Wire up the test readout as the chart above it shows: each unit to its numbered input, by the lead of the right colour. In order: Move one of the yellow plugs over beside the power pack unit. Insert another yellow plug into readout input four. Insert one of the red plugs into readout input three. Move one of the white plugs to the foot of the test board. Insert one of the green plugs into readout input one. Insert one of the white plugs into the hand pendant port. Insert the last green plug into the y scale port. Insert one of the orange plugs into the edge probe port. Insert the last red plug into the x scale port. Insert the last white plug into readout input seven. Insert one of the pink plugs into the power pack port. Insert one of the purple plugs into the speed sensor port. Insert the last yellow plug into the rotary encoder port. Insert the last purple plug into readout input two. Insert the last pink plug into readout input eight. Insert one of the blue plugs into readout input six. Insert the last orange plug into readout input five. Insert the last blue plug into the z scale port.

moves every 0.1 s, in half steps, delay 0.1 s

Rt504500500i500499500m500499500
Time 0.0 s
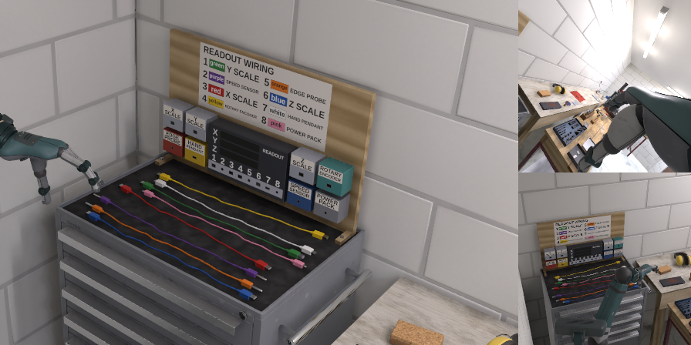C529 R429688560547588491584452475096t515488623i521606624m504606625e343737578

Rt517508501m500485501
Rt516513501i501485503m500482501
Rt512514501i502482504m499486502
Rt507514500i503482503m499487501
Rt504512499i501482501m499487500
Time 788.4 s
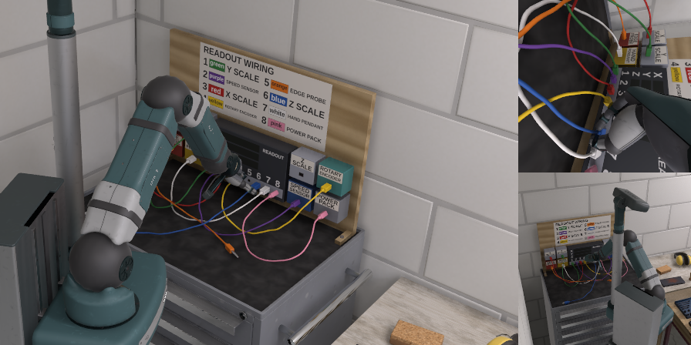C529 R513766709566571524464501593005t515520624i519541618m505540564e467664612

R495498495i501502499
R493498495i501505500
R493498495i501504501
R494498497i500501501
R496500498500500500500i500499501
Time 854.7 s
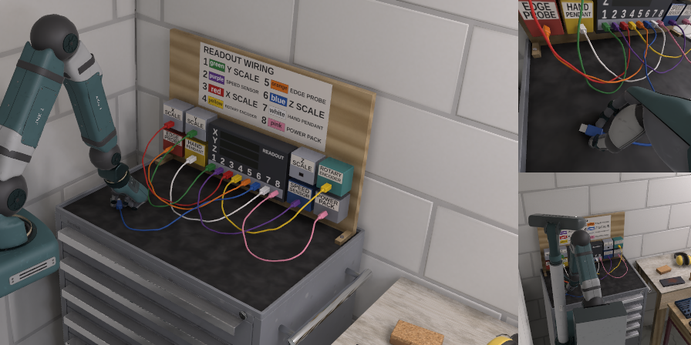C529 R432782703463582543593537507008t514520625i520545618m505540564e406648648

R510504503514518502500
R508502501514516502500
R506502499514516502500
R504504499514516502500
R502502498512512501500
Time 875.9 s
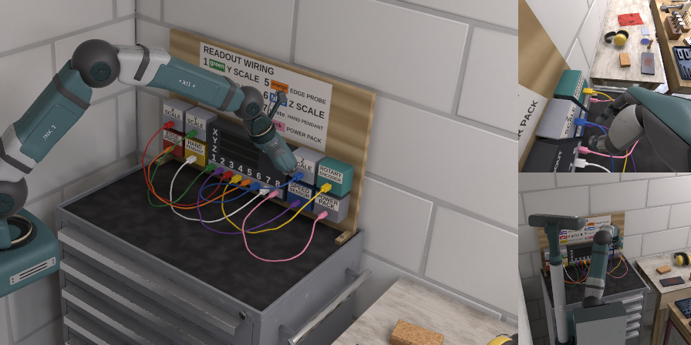C529 R529732676513571569557552436013t515519624i521555625m505540564e425650627

R438492460
R436494462498498500500
R436494462496498498500
R436496462496496498500
R436496462496496498500
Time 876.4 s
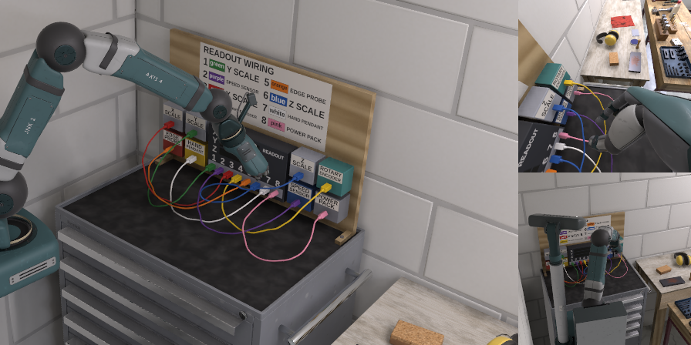C529 R512731665514572568559549436013t515519624i521555625m505540564e410641620

R436496464496494498500
R436498464494494497500
R436498466494494497500
R436498466494494497500
R434498466495492495500
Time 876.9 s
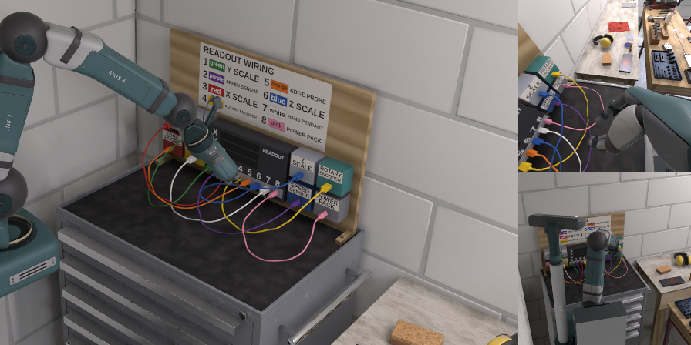C529 R496730656513574566564545437013t515519624i521555625m505540564e393636614

R436498466495492495500
R447500473494494497500
R464500481496496500500
R483500492498498500500
R494500497
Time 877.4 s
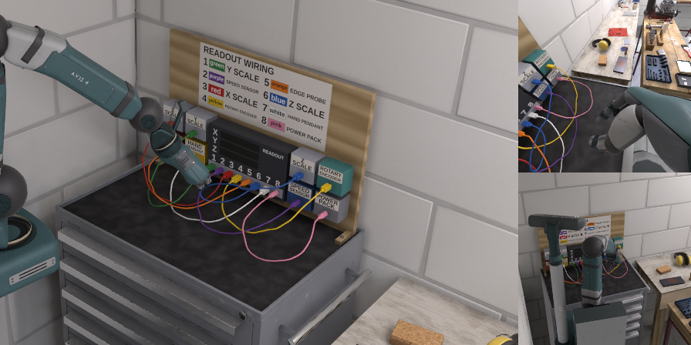C529 R482730649513576564569540439013t515519624i521555625m505540564e380635610

hold
hold
Rt500502500i500511501m500497516
Rt500490500i500531501m500521553
Rt500480500i500533501m499551557
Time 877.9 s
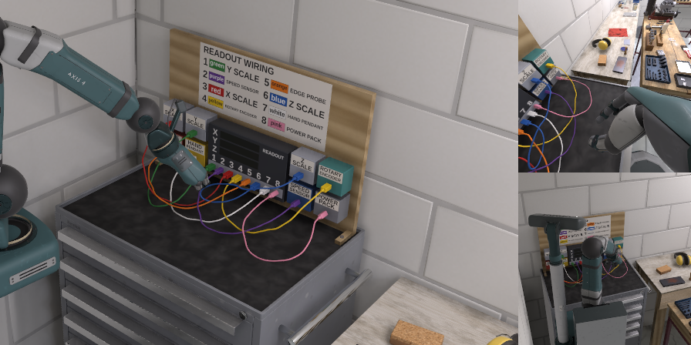C529 R482730648513576564569540439029t515515625i521575627m505544602e380635610

Rt501474500i500534499m499563540
Ri500524498
Rt501490499m500519501
Rt500493498i500506498m500511499
hold
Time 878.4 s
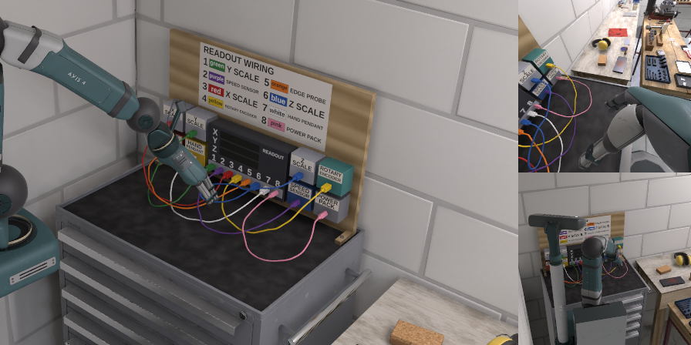C529 R482730648513576564569540439096t516490624i521603625m504604626e380635610

hold
hold
hold
hold
hold
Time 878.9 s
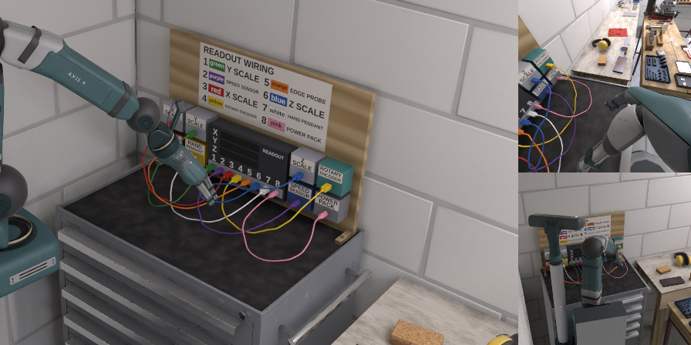C529 R482730648513576564569540439096t515488623i521603625m504606625e380635610

hold
hold
hold
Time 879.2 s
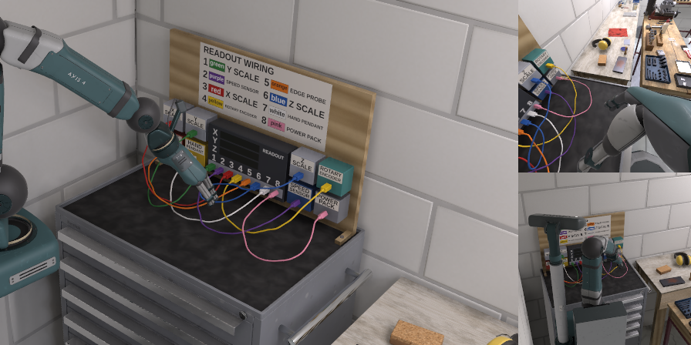C529 R482730648513576564569540439096t515488623i521603625m504606625e380635610

hold
hold
hold
hold
hold
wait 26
done
